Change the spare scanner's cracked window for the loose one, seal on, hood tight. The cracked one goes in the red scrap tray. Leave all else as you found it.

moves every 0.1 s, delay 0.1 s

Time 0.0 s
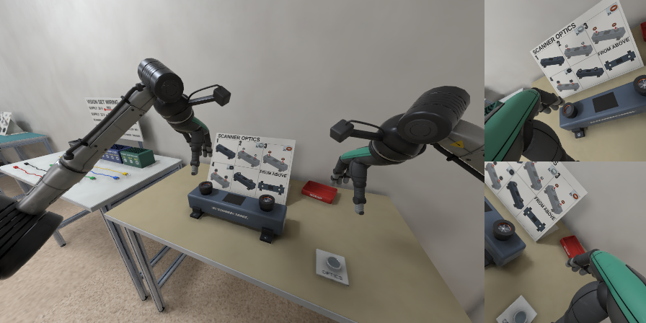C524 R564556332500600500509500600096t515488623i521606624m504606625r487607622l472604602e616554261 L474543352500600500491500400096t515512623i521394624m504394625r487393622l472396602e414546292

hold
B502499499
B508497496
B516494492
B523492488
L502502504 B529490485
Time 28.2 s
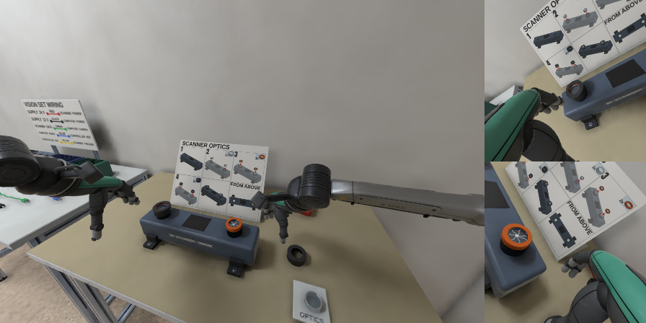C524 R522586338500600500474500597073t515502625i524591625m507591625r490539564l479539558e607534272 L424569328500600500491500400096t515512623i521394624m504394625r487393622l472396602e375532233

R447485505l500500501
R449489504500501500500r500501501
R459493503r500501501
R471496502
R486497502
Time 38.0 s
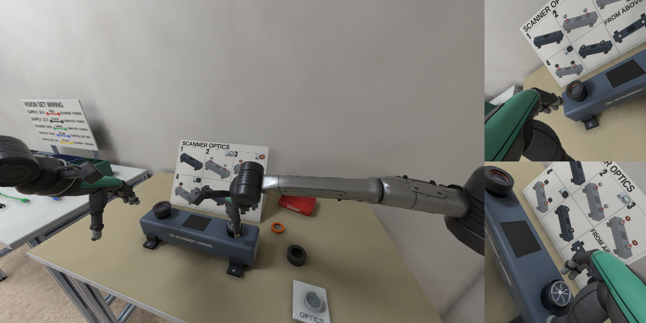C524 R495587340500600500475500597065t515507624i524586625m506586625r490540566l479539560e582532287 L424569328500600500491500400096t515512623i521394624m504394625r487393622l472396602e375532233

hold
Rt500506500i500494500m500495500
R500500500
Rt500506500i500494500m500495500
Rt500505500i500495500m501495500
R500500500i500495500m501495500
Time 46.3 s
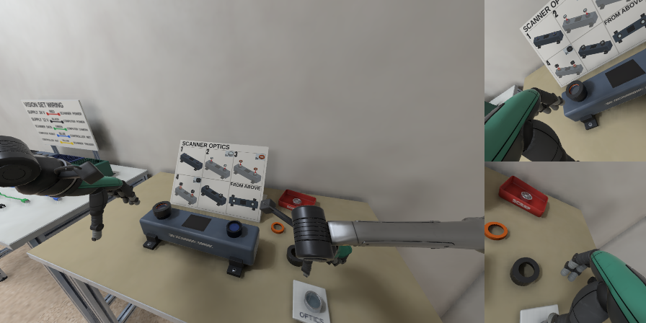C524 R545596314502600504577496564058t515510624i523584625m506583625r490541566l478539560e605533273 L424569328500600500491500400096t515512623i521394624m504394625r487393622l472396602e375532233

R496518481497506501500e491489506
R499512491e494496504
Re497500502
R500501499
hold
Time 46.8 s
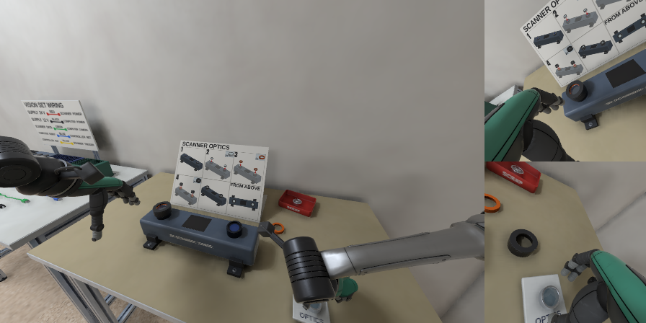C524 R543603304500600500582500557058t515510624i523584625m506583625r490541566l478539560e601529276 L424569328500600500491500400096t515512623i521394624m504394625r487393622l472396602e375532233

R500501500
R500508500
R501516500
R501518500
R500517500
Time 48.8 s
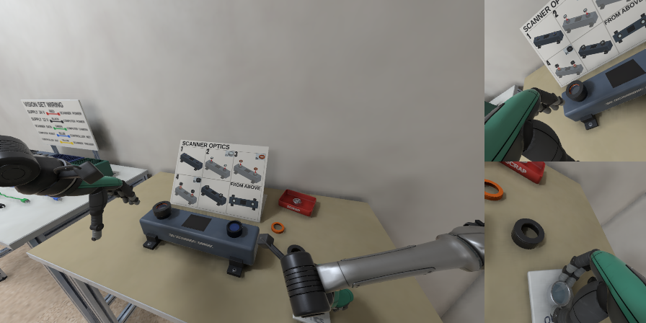C524 R543611304500600500582500557035t515521624i523571625m506570625r490541566l478539560e600533277 L424569328500600500491500400096t515512623i521394624m504394625r487393622l472396602e375532233

Rt501507499i500498500m500497499r500500499l501500499
Rt501516497i499495499m500494498r500500497l501500497
Rt502524494i499492498m499491496
Rt502521494r500500497l501500497
R500499500t502522494i499489497m500488496r500500497l501500498
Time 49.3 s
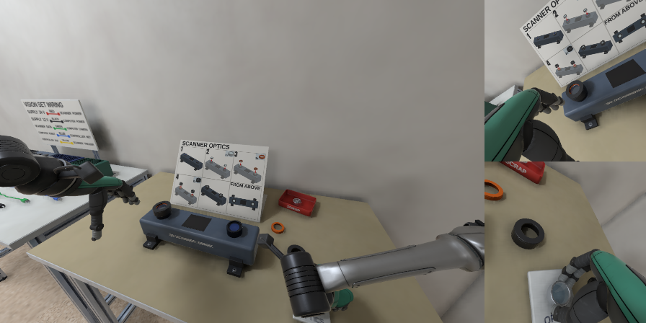C524 R543611304500600500582500557031t515523624i523570625m506568625r490541564l479539557e600533277 L424569328500600500491500400096t515512623i521394624m504394625r487393622l472396602e375532233

R500492500500499500500i499488497l500500498
R499484501500497500500r500500497l500500498
R496476503500492500500
R491471507500487500500m499489496r500501497l500501498
R485470513500483500500
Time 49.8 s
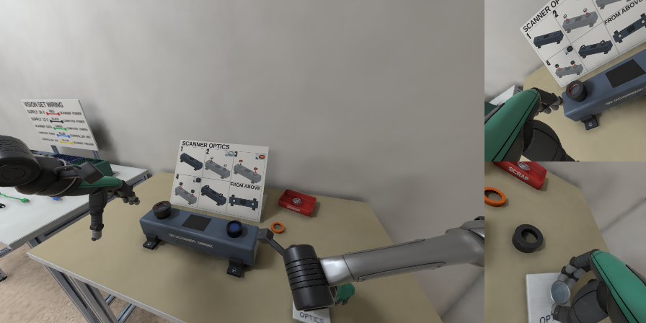C524 R543605305500600500579500562030t515524624i524570625m507567625r490540560l479540554e601530276 L424569328500600500491500400096t515512623i521394624m504394625r487393622l472396602e375532233

R480471518500481500500
R476474520500480500500r500501498l500501498
R474477521500480501500
R473480522500480501500e490489503
R473481524501480501500r500501499e491490503
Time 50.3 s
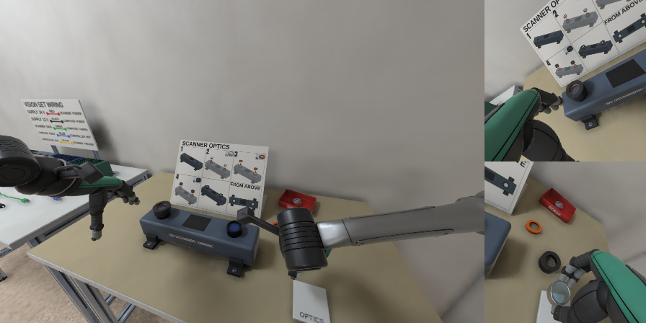C524 R532591313500600500554500584030t515524624i524570625m506567625r490542557l478541551e599522276 L424569328500600500491500400096t515512623i521394624m504394625r487393622l472396602e375532233

R472483523501480500500e489493505
R471486522500480500500e489496506
R469488523500480501500
R469489523500480501500
R469491523501480501500
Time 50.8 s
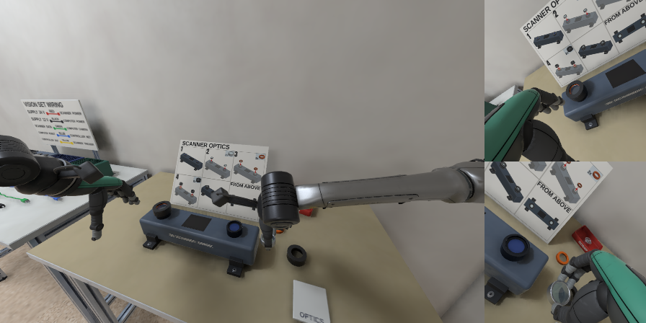C524 R517583326501600499520500598030t515524624i524570625m506567625r490543556l478541551e593519279 L424569328500600500491500400096t515512623i521394624m504394625r487393622l472396602e375532233

R469492524501480501500
R470494524501481501500
R472496522500482501500
R477498518500486501500
R484499514501490501500
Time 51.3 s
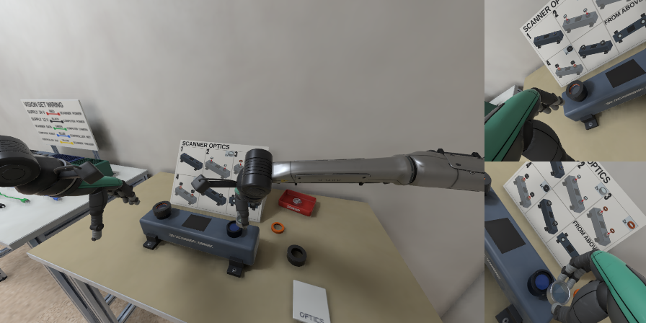C524 R501579338500600499485501599030t515524624i524570625m506567625r490543556l478541551e584521283 L424569328500600500491500400096t515512623i521394624m504394625r487393622l472396602e375532233

R492500507501495501500
R498500502
hold
hold
R500504499499500504500
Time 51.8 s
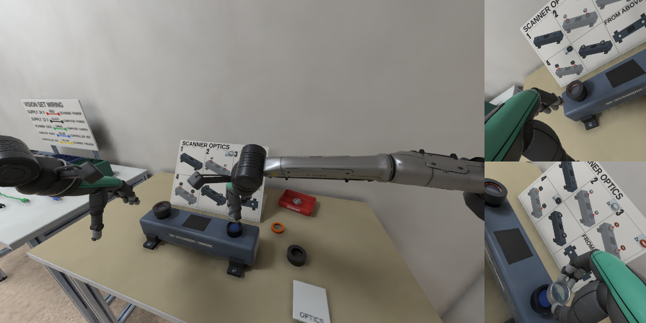C524 R496579341500600500476500597030t515524624i524570625m506567625r490543556l478541551e582522285 L424569328500600500491500400096t515512623i521394624m504394625r487393622l472396602e375532233

R501509499498500507500
R502512499497500510500
R502513499497500512500
R501511499498500511500
R501509499499500507500
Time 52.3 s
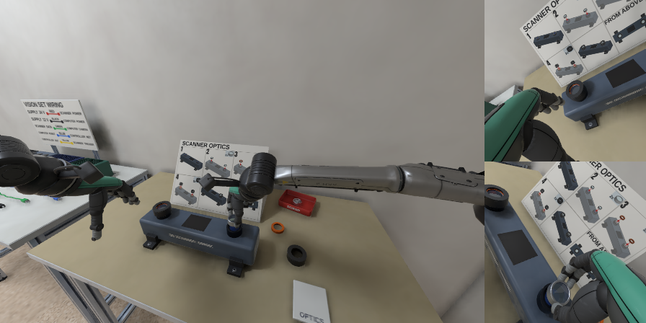C524 R496583341487599496476500597030t515524624i524570625m506567625r490543556l478541551e587527284 L424569328500600500491500400096t515512623i521394624m504394625r487393622l472396602e375532233

R501506499499500504500t501521494i497488497
R500504500
R500504500
R500505500
R502504500
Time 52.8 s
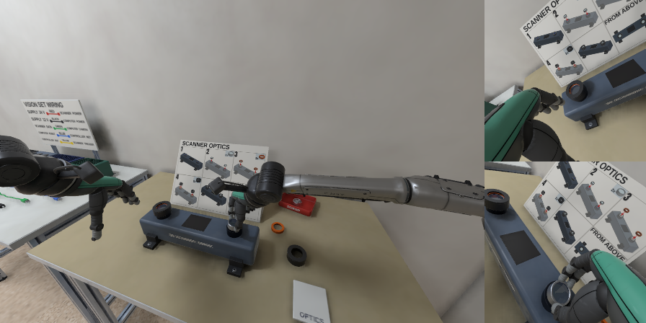C524 R496587341479598495476500597030t515524624i523570625m505567625r490543556l478541551e590530283 L424569328500600500491500400096t515512623i521394624m504394625r487393622l472396602e375532233

R504504500500500499500
R504504500501500494500
R502503500502500488500
R498503500502500485500m501491497
R496503500503501486500
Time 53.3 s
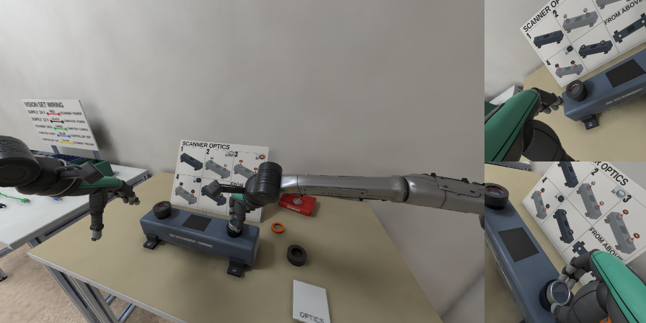C524 R497587341487599497475499597030t516524624i523570625m506567625r490543556l478541551e588529284 L424569328500600500491500400096t515512623i521394624m504394625r487393622l472396602e375532233

R497503498502500491500
R499503497
hold
R499504499t499521494
hold
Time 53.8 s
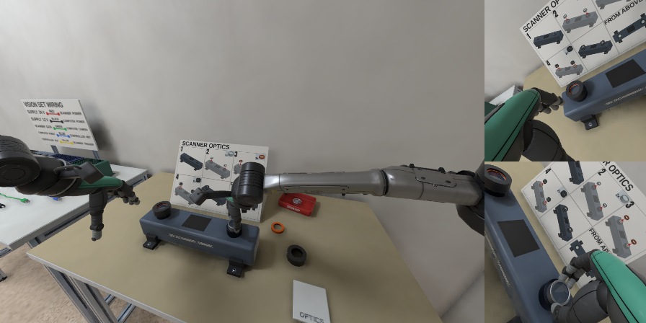C524 R496587341500600501476499597030t516524624i523570625m506567625r490543556l478541551e582526286 L424569328500600500491500400096t515512623i521394624m504394625r487393622l472396602e375532233

hold
hold
R500500500500500500500
hold
hold
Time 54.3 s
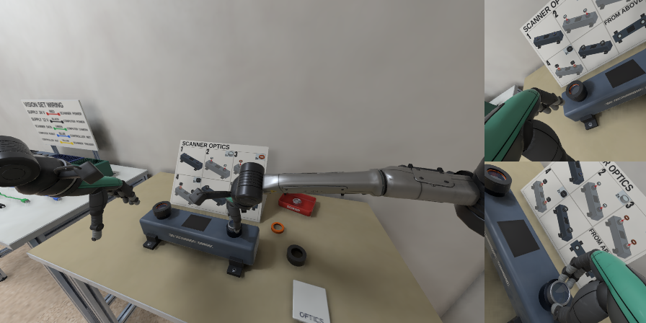C524 R496587341500600501476499597030t515524624i523570625m506567625r490543556l478541551e581526286 L424569328500600500491500400096t515512623i521394624m504394625r487393622l472396602e375532233

hold
R500500500
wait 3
Rt501520495m500491498
R500502499t500510498i499494499m500496499
R500503499499499500500t500499500i500501500m500500499
R500504499499498500500m500501500
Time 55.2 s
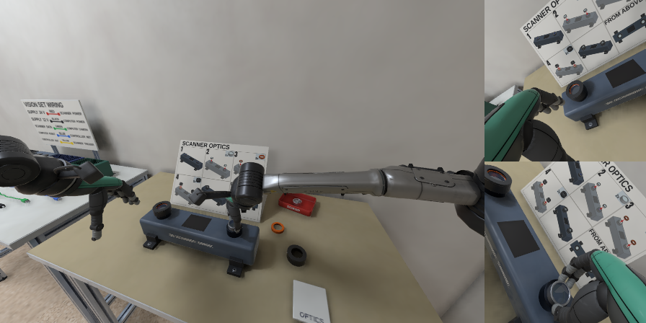C524 R496587341500600501476499597031t514523624i523570625m506568625r490543556l478541551e581526286 L424569328500600500491500400096t515512623i521394624m504394625r487393622l472396602e375532233

R500503499499498500500t500499500i500502500m500502500
R500503499499498500500t500499500i500502500m500503501
R500501500499498500500t500497500i500504500m500504501
R500493500t500492500i500510500m501513501r500498503l501498502
R501486501t500487500i500516500m501521501r500498507l501498505
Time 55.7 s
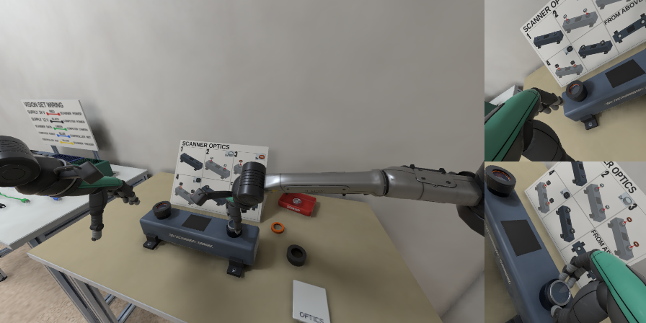C524 R496587341500600500472500596038t514520624i523574625m506570624r490543556l478541551e582526286 L424569328500600500491500400096t515512623i521394624m504394625r487393622l472396602e375532233

R510485507t500488500i500512500m500518500l500499504
R522491513i500505500m500507500r500500503l500499503
R535498520500501500500t501497500r500500502l500500502
R543504525m500498500r500500502
R546510527500501500500l500500502
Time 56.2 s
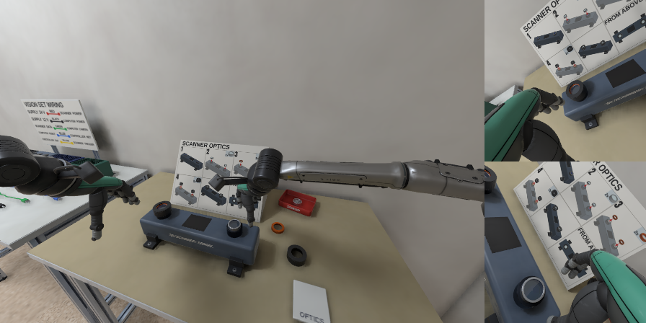C524 R506583347500600500473500596066t515506624i523587625m507588625r490541563l479539556e587525284 L424569328500600500491500400096t515512623i521394624m504394625r487393622l472396602e375532233

R545516527500501500500r500500502
R542521525l500500502
R539527521500501500500
R532533517500502500500
R524536514
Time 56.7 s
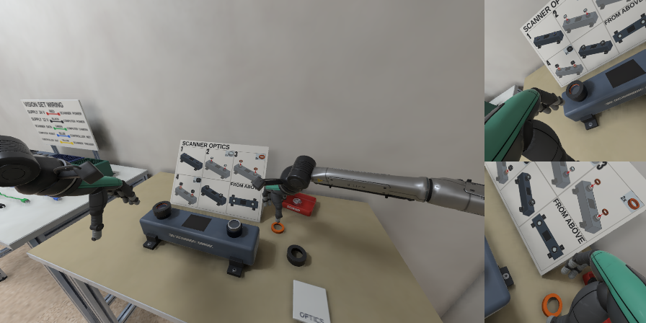C524 R526592359500600499474500597066t515506624i523587625m507588625r490541566l478539559e597532280 L424569328500600500491500400096t515512623i521394624m504394625r487393622l472396602e375532233

R514533509501501500500
R506526505
R502514501
R500504500
hold
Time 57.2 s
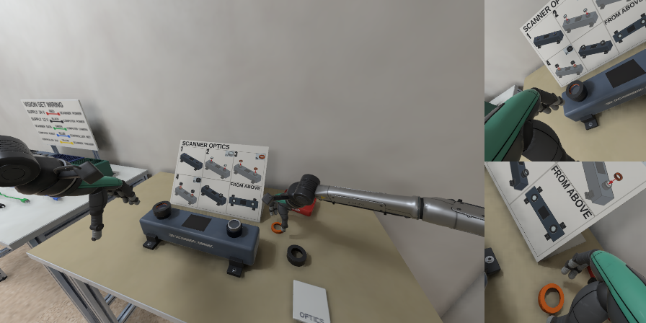C524 R534607364500600500476500597066t515506624i523587625m507588625r490541566l478539559e597539280 L424569328500600500491500400096t515512623i521394624m504394625r487393622l472396602e375532233

hold
hold
hold
R499499499
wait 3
R500507500
R500514500
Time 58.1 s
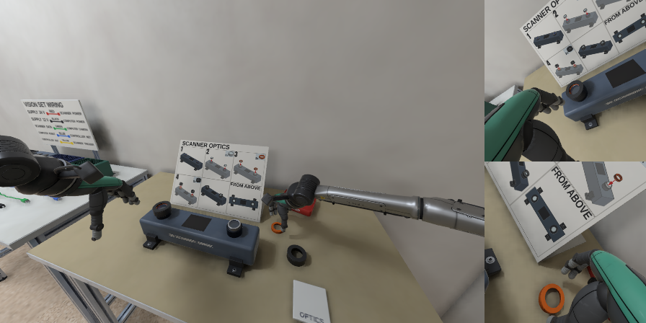C524 R533607364500600500476500597066t515506624i523587625m507588625r490541566l478539559e597539280 L424569328500600500491500400096t515512623i521394624m504394625r487393622l472396602e375532233

R499518499
R499515499
R500509499
hold
hold
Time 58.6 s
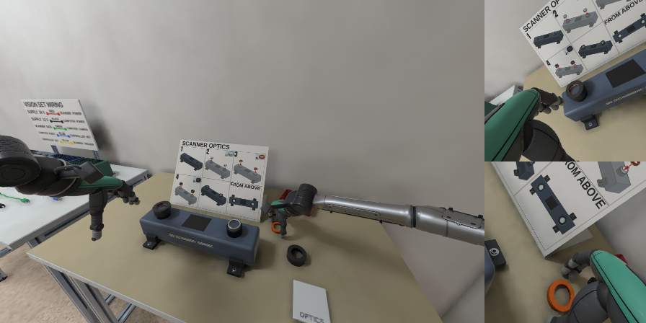C524 R533614363500600500476500597066t515506624i523587625m507588625r490541566l478539559e596542280 L424569328500600500491500400096t515512623i521394624m504394625r487393622l472396602e375532233

hold
Rt500503500i500497500m500497500
R500500499500499500500t500505500i500495500m500495500
Ri500495500m500495500
Rt500505500i500495500m500495500
Rt500504500i500495500m500495500
Rt500504500i500495500m500495500
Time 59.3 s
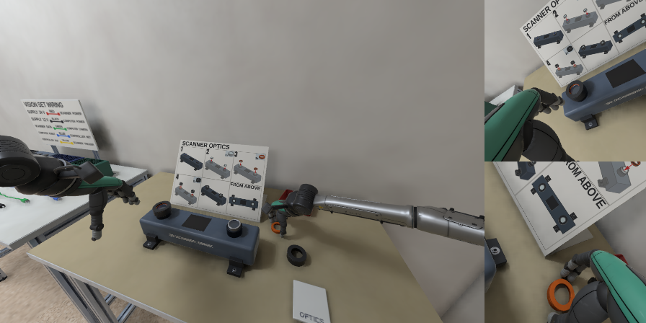C524 R533614363500600500475500597055t515511624i523581625m507582625r490541566l478539559e597542280 L424569328500600500491500400096t515512623i521394624m504394625r487393622l472396602e375532233

Rt500504500i500495500m500495500
Rt500504500i500495500m500495500
Rt499504500i500495500m500495500
Rt499500500i500495500m500495500
Rt500501500i500499500m500499500
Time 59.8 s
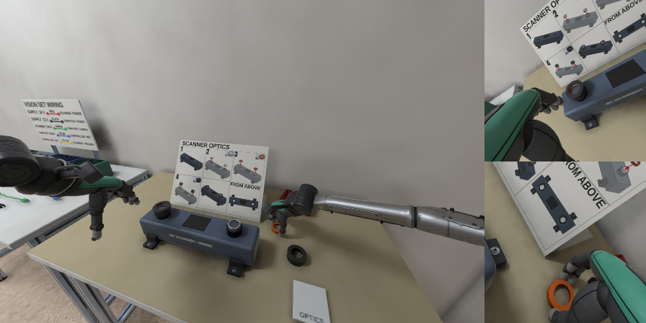C524 R533614363500600500475500597044t515516624i523574625m506575625r490541566l478539559e597542280 L424569328500600500491500400096t515512623i521394624m504394625r487393622l472396602e375532233

Rt501509499i500498499m500498499r500500499
Rt502517498i500496499m500496499r500500497l501500497
Rt502519497i499493499m499493498
Ri499492499m499492498r500500497
Rt501517496i499489498m500489497r500500497l501501498
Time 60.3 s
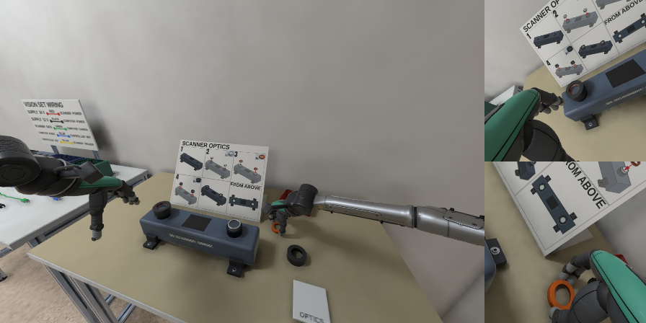C524 R533614363500600500475500597040t516519625i524573625m506574625r490541563l479539557e597542280 L424569328500600500491500400096t515512623i521394624m504394625r487393622l472396602e375532233

Rl501501498
Ri499490498r500500497l500500498
R500499500l500500498
R501492500r499501497l500500498e500493500
R500483499
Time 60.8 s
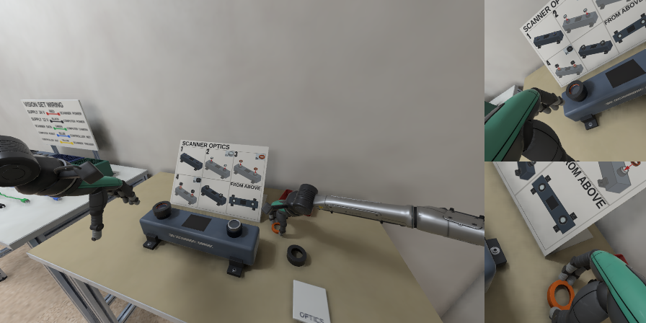C524 R533614363500600500475500597040t515518624i524572625m507573625r491540559l479540554e597542280 L424569328500600500491500400096t515512623i521394624m504394625r487393622l472396602e375532233

R496472497l500501498
R491464494
R483458490r500501499l500501499
R475458486
R467461482
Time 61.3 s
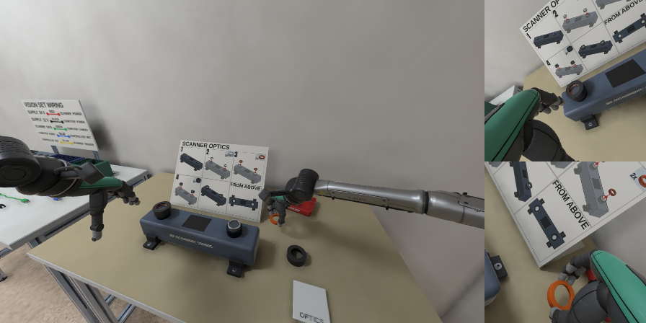C524 R529599361500600500475499597040t515518624i524572625m507573625r490542557l478541551e597535279 L424569328500600500491500400096t515512623i521394624m504394625r487393622l472396602e375532233

R462465480
R460470478
R459475476
R460481475
R462486476500501500500e477485507
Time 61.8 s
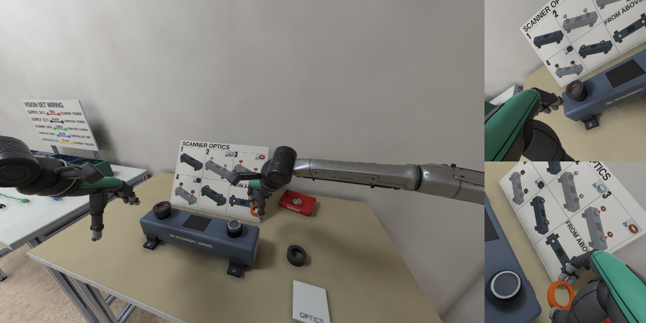C524 R510582350500600500475500597040t515518624i524572625m507573625r490542557l478541551e590526282 L424569328500600500491500400096t515512623i521394624m504394625r487393622l472396602e375532233

R468492481
R476496487
R487498493
hold
hold
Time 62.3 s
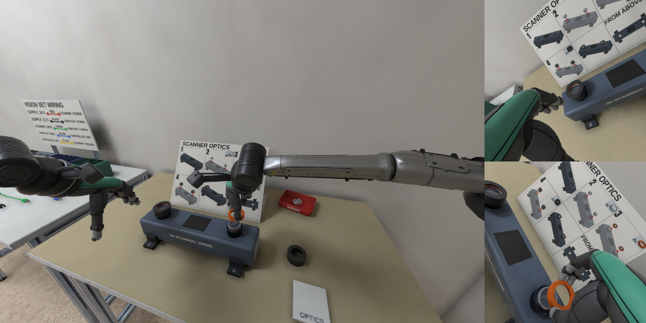C524 R496578341500600501476499597040t515518624i524572625m507573625r490542557l478541551e582522285 L424569328500600500491500400096t515512623i521394624m504394625r487393622l472396602e375532233

R501500500
hold
hold
R499503501495500500500
R499507502491500500500
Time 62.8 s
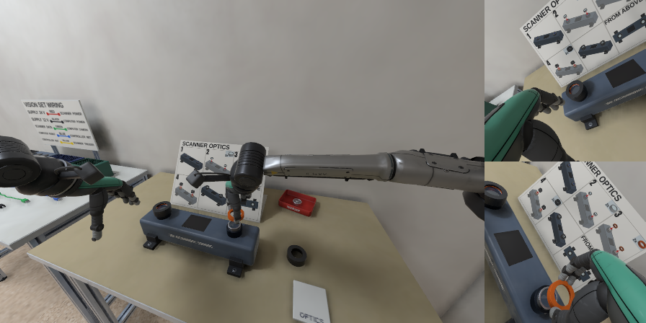C524 R496578341500600500476500597040t515518624i524572625m507573625r490542557l478541551e582522285 L424569328500600500491500400096t515512623i521394624m504394625r487393622l472396602e375532233

R498511503488500501500
R498512504486500501500
R498509503488500501500
R498507502491500501500
R499505501
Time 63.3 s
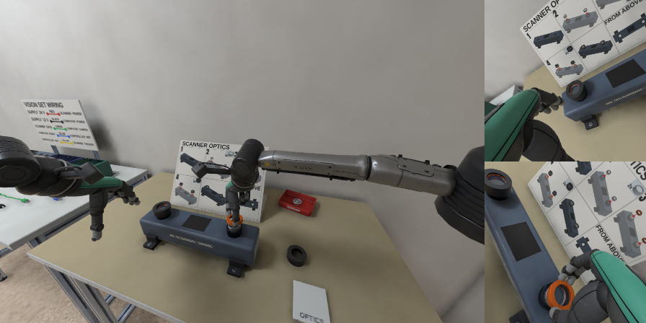C524 R495583342499598478476521595040t515518624i524572625m507573625r490542557l478541551e577526287 L424569328500600500491500400096t515512623i521394624m504394625r487393622l472396602e375532233

R500504500
R500504500
R500505500
R500503498501500500500t502518497r500501499
R500501496503500500500
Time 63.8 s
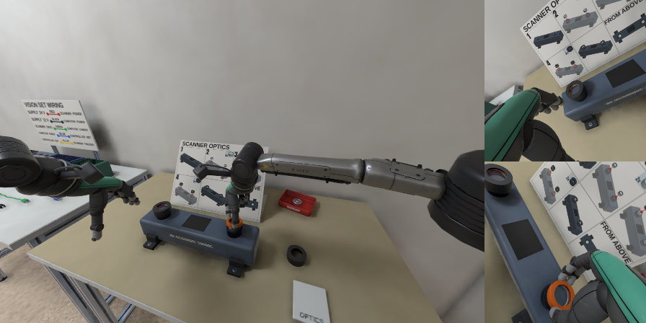C524 R494586342498597476476523594040t515518624i524572625m507573625r490542557l478541551e576528288 L424569328500600500491500400096t515512623i521394624m504394625r487393622l472396602e375532233

R500500495508500499500
R500501495511500499500
R499502496513500499500
R500503497513500499500
R500502498509500499500
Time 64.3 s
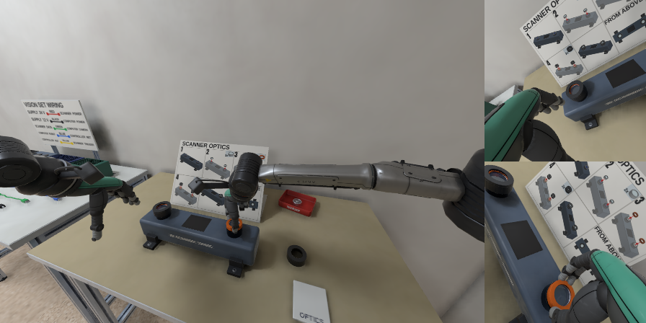C524 R494587341500600493476507597039t516518624i524572625m507573625r490543556l478541551e579526287 L424569328500600500491500400096t515512623i521394624m504394625r487393622l472396602e375532233

R500502499505500500500
hold
hold
hold
R500500500500499500500t501509499i499496499m500495499
Rt499500500i500499500m500499500
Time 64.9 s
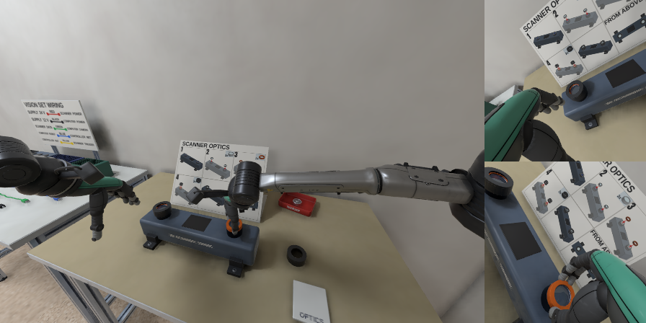C524 R494587341500600500476500597040t516518624i524572625m507573625r490543556l478541551e580526286 L424569328500600500491500400096t515512623i521394624m504394625r487393622l472396602e375532233

R500500500500498500500t500499500i500501500m500501500
R500499500t500499500i500502500m500502500
R500491500500499500500t500499500i500503500m500503500
R502483500t500498500i500503500m500503500
R515485498t500493500i500509500m500508500r500499504l500500502
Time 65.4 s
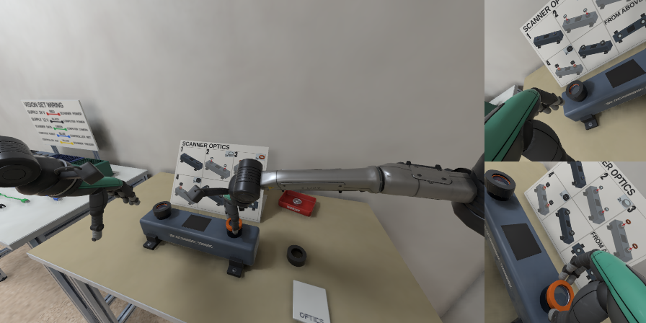C524 R494585341500600500473500596045t516515625i524575625m507576625r490543556l478541551e580525286 L424569328500600500491500400096t515512623i521394624m504394625r487393622l472396602e375532233

R530493496t500488500i500514500m500512500l500499503
R545499494t499489500i500514500m500513500r500497504l501498506
R554503493500501500500r500499505
R558509493r500499505l500500503
R557513494r500500504l500500502e542507470
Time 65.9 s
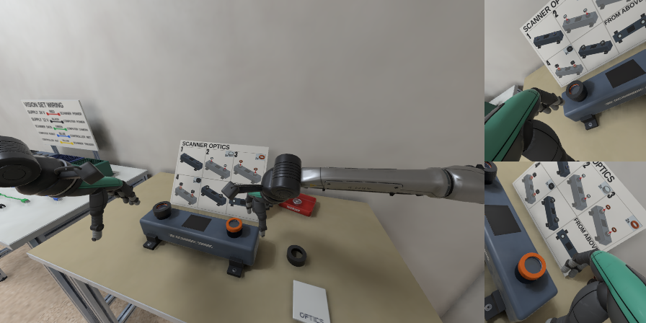C524 R514583339499600501474499597073t515503625i524591625m507591625r490540563l479539557e596525279 L424569328500600500491500400096t515512623i521394624m504394625r487393622l472396602e375532233

R553519495l500500502e535508471
R549525496499501499500
R541531496r500500501
R532538495
R520534497500501500500
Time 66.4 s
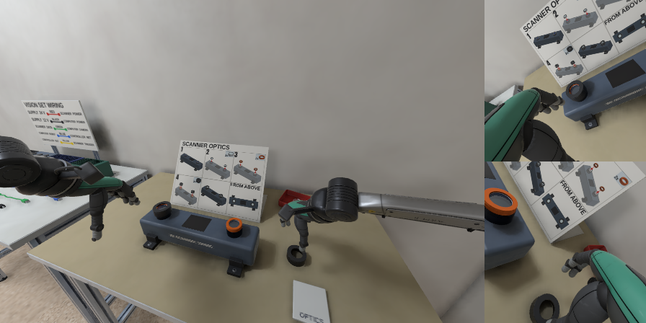C524 R540596336500600500475500597075t515502625i524591625m507592625r490540566l478539559e614531265 L424569328500600500491500400096t515512623i521394624m504394625r487393622l472396602e375532233

R510527498
R503515499
hold
R500500500
hold
R499501500
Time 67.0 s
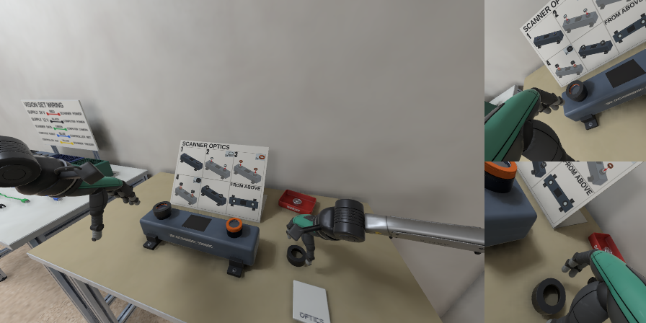C524 R544606336500600500476500597075t515502625i524591625m507592625r490540566l478539559e616536262 L424569328500600500491500400096t515512623i521394624m504394625r487393622l472396602e375532233

R496506499
R493512498
R495516498
R498516499
R501510500
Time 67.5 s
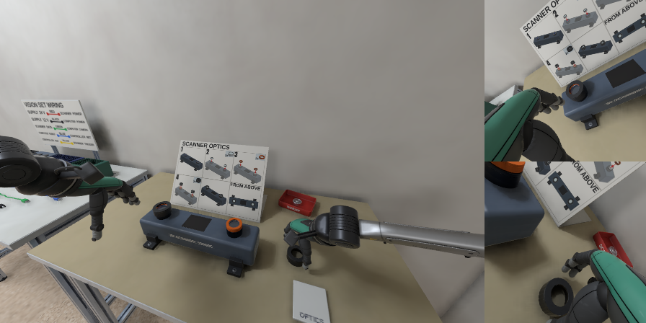C524 R542610335500600500476500597075t515502625i524591625m507592625r490540566l478539559e615538264 L424569328500600500491500400096t515512623i521394624m504394625r487393622l472396602e375532233

R501504500
hold
hold
Rt500502500i500498500m500497500
Rt500504500i500495500m500495500
hold
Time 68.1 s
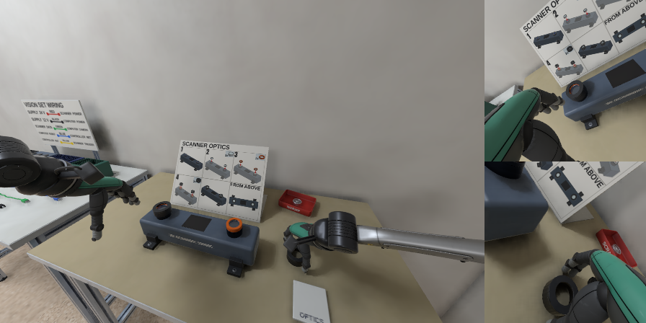C524 R542613335500600500476500597074t515502625i524591625m507591625r490540566l478539559e615539264 L424569328500600500491500400096t515512623i521394624m504394625r487393622l472396602e375532233

Rt500504500i500495500m500495500
Rt500504500i500495500m500495500
Ri500495500m500495500
Rt500504500i500495500m500495500
Rt500504500i500495500m500495500
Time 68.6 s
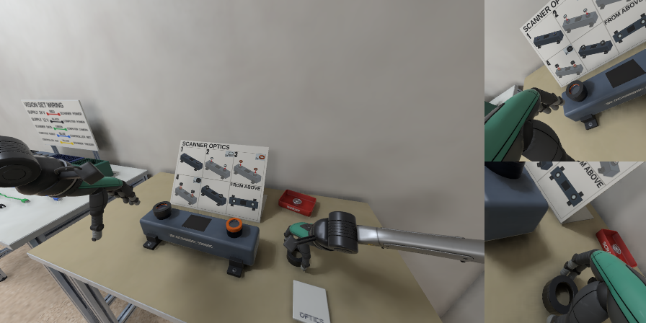C524 R542613335500600500476500597060t515508625i524582625m507583625r490540566l478539559e615539264 L424569328500600500491500400096t515512623i521394624m504394625r487393622l472396602e375532233

Rt500504500i500495500m500495500
Rt500499500i500495500m500495500
Rt500504500i500498500m500498500
R500500499t501513499i499496500m500496499r500500498l500500498
Rt501522498i499493499m499493498r500500497
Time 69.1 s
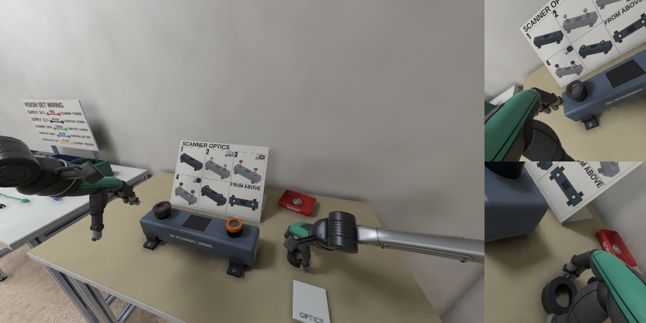C524 R542613335500600500476500597053t515509625i524577626m507577626r490540566l478539559e615539264 L424569328500600500491500400096t515512623i521394624m504394625r487393622l472396602e375532233

Rt501522497i499491498m499492497r500500497l501500497
Rt501522496i499488498m500489497r500500497
Rr500500497l501501498
Rr500500497l501501498
Rr500500497l500500498
Rl500500498
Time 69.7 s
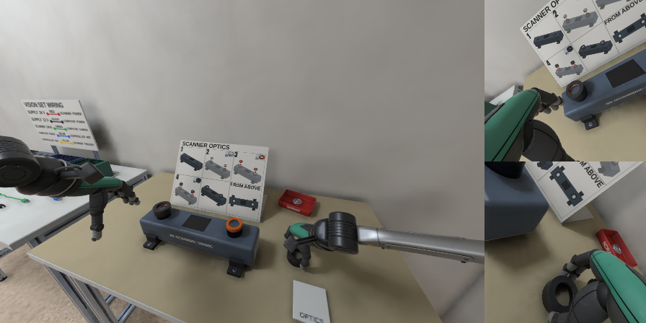C524 R542613335500600500476500597050t515512624i524577625m507577625r490540561l479540555e615539264 L424569328500600500491500400096t515512623i521394624m504394625r487393622l472396602e375532233

R500498500r500501497l500500498
R500491500500499500500
R499482500500498500500l500501498
R494471500500493500500
R487462501500488500500r499501499
